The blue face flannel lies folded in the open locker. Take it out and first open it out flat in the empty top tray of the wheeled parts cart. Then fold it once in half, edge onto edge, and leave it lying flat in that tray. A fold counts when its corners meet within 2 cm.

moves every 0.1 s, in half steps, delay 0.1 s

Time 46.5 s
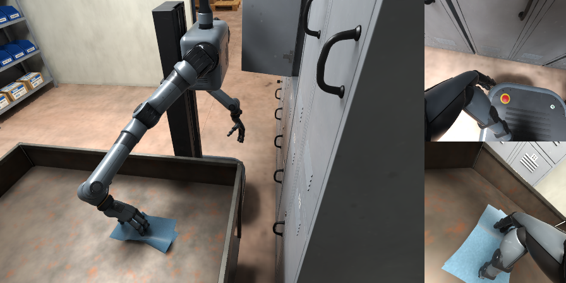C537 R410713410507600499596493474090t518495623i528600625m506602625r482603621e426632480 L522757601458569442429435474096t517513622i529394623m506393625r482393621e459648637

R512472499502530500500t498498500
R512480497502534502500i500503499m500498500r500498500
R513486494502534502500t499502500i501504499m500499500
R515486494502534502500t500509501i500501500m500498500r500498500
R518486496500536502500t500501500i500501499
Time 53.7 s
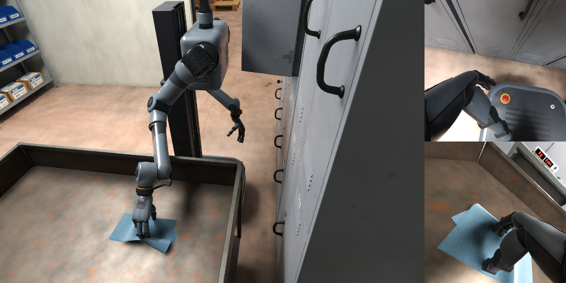C537 R427715407500600499481499402064t517506624i527586625m506587624r487540567e430643518 L522758601458569442429435474096t517513622i529394623m506393625r482393621e459648637

R500502500t500502500i500499500m500499500r500500499
R500506500t500508500i500495500m500495500r500500499
R500508500t500497500i500502500m500501500r500500501
R500508500t500502500i500496500m500497500
Rt500508500i500495500m500496500
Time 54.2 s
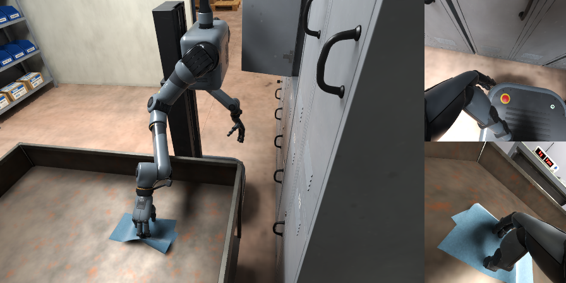C537 R427715407500600499481499402056t517510624i527583625m506584624r487540566e430644518 L522758601457569442429435474096t517513622i529394623m506393625r482393621e459648637

Rt501523497i499488499m500488498r500500497
Rt503537491i499482497m500482496
Rt504537489i498481496m500481495r500500497
Rt503523492i499484497m500486497r500500497
R500504502t501508498i499488498m500494500r500500497
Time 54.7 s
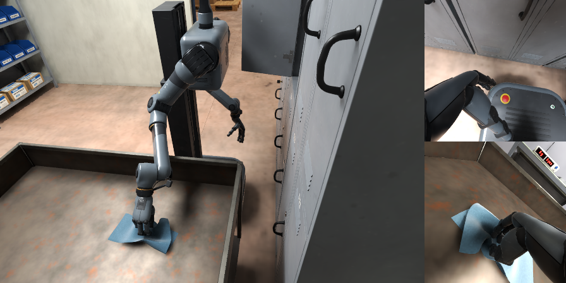C537 R427715407500600499481499402005t518543617i525566623m506563620r487540563e430644518 L522758601458569442429435474096t517513622i529394623m506393625r482393621e459648637

Rt497472508i501513503m500513505r500500504
Rt497464509i502519504
R500500500t498473506i502521503
Rt499482502i501514501m500505501
Rt499488500i501506500
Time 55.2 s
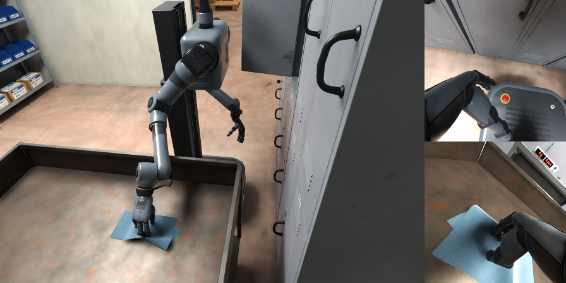C537 R427715407500600499481499402034t517523624i526575625m506573625r487540566e430644518 L522758601458569442429435474096t517513622i529394623m506393625r482393621e459648637

Rt499488500m500501500
Rt500489500i500504500
R500504500t500501501i500497500m500495500
R500500500t500503501i500495500
R500494500t500494501i501505500m500507500
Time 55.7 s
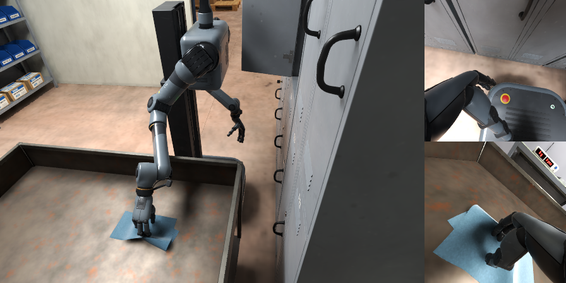C537 R427715407500600499481499402036t517519624i526573625m506570625r487540567e430643518 L522758601458569442429435474096t517513622i529394623m506393625r482393621e459648637

R502488500t500491500i501508500m500511500
R506482499t500496500i500503500m500505500
R516482498498500500500t500496500i500504500m500505500
R522486495
R526492495498500500500t500492500i501509500m500509500e502502500
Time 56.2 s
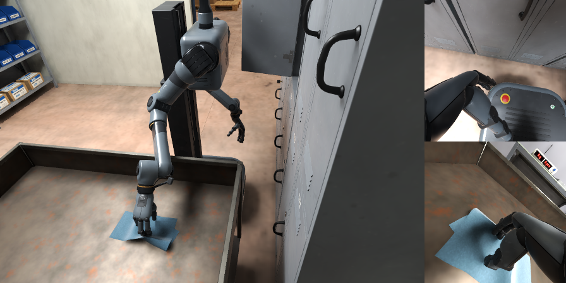C537 R429711407500600498481498402051t517512624i527580625m506580625r487540567e430643519 L522758601458569442429435474096t517513622i529394623m506393625r482393621e459648637

R528494495t500498500i500502500m500503500e500500498
R528498495t500495500i501506500m500506500
R527500493
R523506493500498500500t500491500i501509500m500509500
R516510496t500487500i501512500m500512500
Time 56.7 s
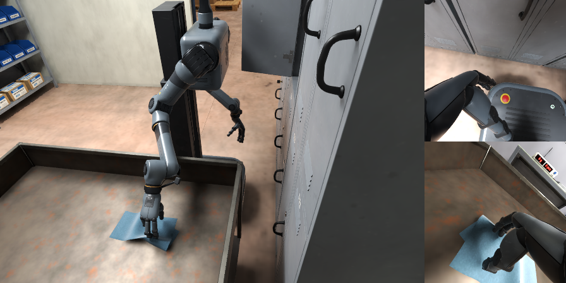C537 R436710405499600498481497402067t517506624i527589625m506589625r487540567e431645518 L522758601458569442429435474096t517513622i529394623m506393625r482393621e459648637

R508510499
R502508500
R500506500
hold
hold
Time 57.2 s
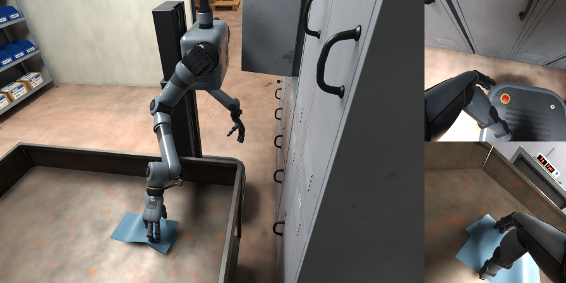C537 R438713405499600497482497402090t516494624i528600625m506600625r487540567e432646517 L522758601458569442429435474096t517513622i529394623m506393625r482393621e459648637

R499500494t500501500i500499500m500499500
R500498486t500504500i500496500m500496500
R500498486500502500500
R501500490i500499500m500499500
Rt501514501i500494501m500493500r500500498
